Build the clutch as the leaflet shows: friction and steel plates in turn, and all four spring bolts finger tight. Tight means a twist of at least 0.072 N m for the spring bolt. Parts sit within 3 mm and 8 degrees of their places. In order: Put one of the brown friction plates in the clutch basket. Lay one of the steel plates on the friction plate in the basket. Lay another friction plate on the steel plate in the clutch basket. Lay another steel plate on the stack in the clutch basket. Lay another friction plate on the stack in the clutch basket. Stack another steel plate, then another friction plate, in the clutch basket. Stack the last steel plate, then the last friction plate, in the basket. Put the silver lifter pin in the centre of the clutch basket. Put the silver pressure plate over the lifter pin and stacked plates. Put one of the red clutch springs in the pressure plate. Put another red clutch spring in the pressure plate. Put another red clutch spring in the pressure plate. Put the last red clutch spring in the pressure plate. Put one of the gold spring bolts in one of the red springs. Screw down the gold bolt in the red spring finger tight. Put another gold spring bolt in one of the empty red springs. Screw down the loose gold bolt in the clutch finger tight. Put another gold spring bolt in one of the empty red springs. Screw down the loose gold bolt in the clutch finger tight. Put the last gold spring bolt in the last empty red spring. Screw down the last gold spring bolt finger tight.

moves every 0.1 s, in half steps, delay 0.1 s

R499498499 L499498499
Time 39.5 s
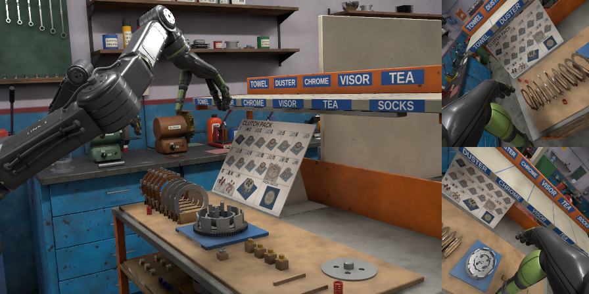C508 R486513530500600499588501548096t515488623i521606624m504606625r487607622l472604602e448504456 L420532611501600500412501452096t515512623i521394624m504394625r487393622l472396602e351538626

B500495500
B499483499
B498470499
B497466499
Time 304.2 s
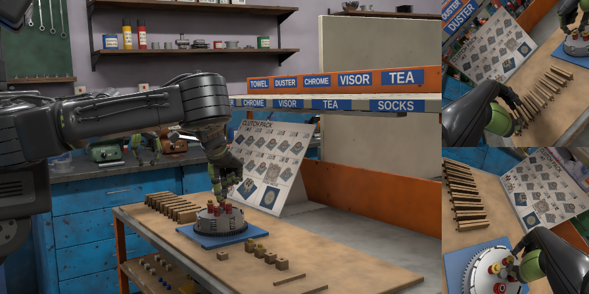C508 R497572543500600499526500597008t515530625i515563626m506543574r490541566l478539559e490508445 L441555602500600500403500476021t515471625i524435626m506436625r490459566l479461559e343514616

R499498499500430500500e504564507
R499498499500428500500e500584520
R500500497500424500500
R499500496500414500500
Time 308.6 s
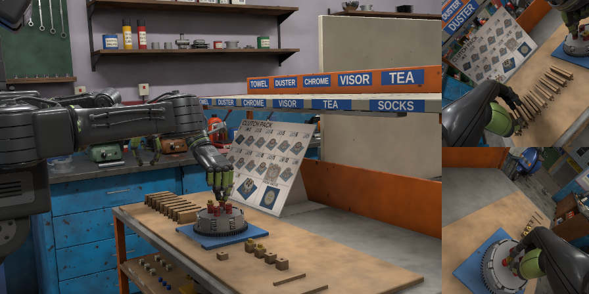C508 R497572543501600500557500418000t513536625i517555626m507545563r490543556l478542551e476515489 L441555602500600500403500476021t515471625i524435626m506436625r490459566l479461559e343514616

R499502499500548503500t507518493
hold
R497502497500502500500
hold
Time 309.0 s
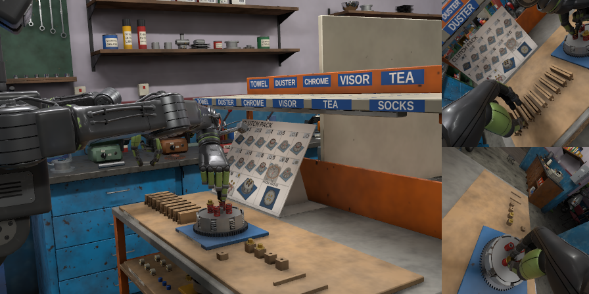C508 R497572543500600500520500402000t514536624i517555626m507545563r490543556l478542551e469514497 L441555602500600500403500476021t515471625i524435626m506436625r490459566l479461559e343514616

hold
R500500497500494503500t505512496i501489496
R500498497500482503500t501503499i500497499
R500498497501450501500t500498500i500501500e528492471
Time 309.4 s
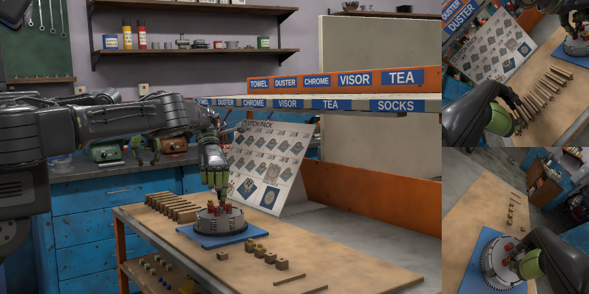C508 R497572543501600500522499402000t515536624i517555626m507545563r490543556l478542551e469514497 L441555602500600500403500476021t515471625i524435626m506436625r490459566l479461559e343514616

R500498497501418501500t500496500i500503500e544494447
R499498496501400501500t500494500i500507500m500500501r500500501l500500501e550500433
R499498496500396500500t501495500i499507499m500500502r500498504l500498504 Le501510501
R497496497500396500500t501498500i499504500m500499507r500499503l500499503
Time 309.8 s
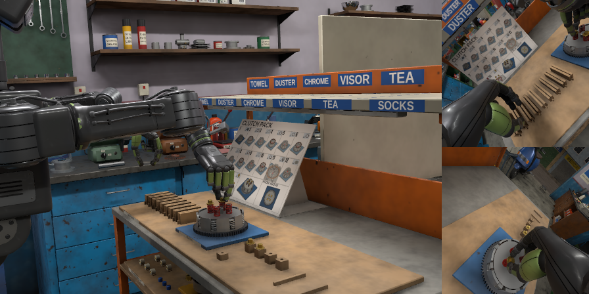C508 R497572543500600500577500436007t514531624i517561626m507545564r490543556l478542551e480512481 L441555602500600500403500476021t515471625i524435626m506436625r490459566l479461559e343514616

R497496497500396500500t501501500i499501500m500498508r500498506l501498505
R499496499500396500500t500501500i499500500m500498505l500500503e532478417
R499498499500396500500m500499503r500500504l500500503
R499498499500394500500m500500502r500500502e523494411
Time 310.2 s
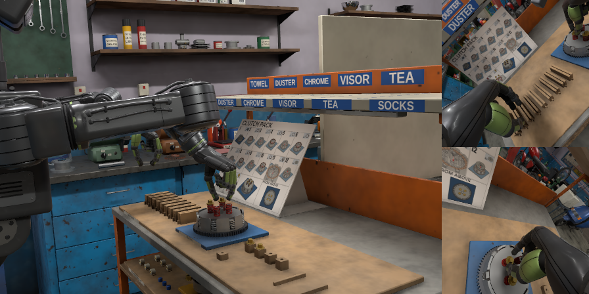C508 R497572543500600500600500500008t515530624i516564626m507543571r490540562l478540556e486508468 L441555602500600500403500476021t515471625i524435626m506436625r490459566l479461559e343515616

R499498499500394500500r500500502l501500501
R499498499501402501500m500501501r500500502l501500501e512504428
R499500499500410503500m500501501
R501498499500416503500r500500501l500499501
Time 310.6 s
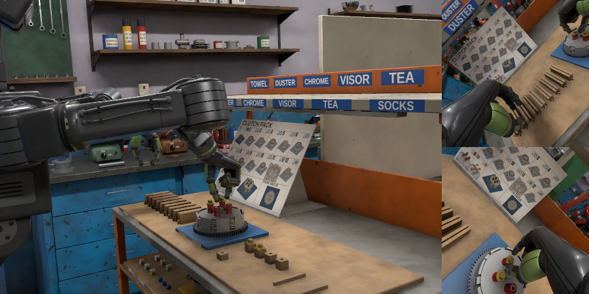C508 R497572543500600499570500571008t515530624i516564625m507543573r490540565l478540558e490508451 L441555602500600500403500476021t515471625i524435626m506436625r490459566l479461559e343515616

R500498500501426501500
R500498500501432501500
R501498499501432501500l501500501
R499500499501430501500e501552510
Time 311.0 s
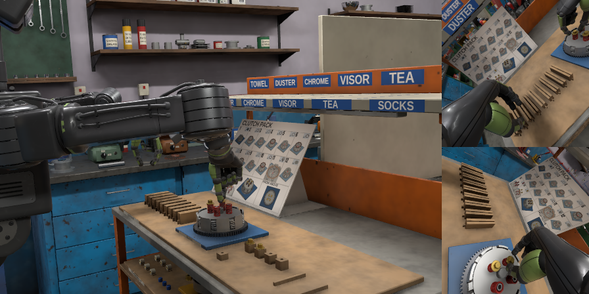C508 R497572544500600499519501598008t515530624i516564625m507543574r490540566l478539559e490511445 L441555602500600500403500476021t515471625i524435626m506436625r490459566l479461559e343515616

R499500499501428501500e498574524
R497500497501442501500e495566527
R499500496501472499500
R499500496501492499500
